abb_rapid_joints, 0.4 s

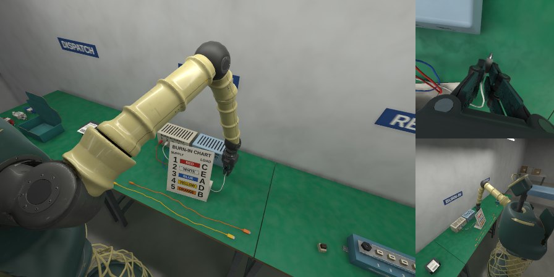R joints 117 31 -18 95 10 -18 -16, 613 -625 69, 0 0 -100, -48 -88 0, 10. Torso joints 827. Base. Camera -126 -536 945, 76 4 -65, 10 -99 5
MoveAbsJ [117.2,30.9,-18.2,95.2,10.3,-18.0,-16.1], vmax, fine, tool0;
g_MoveTo 10.4;
Set_torso [827.5];
Set_base [0.0,0.0,0.0];

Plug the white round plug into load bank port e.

MoveAbsJ [115.7,27.9,-15.2,95.4,7.5,-17.1,-19.0], vmax, fine, tool0;
g_MoveTo 0.0;
Set_base [0.2,0.0,0.0];
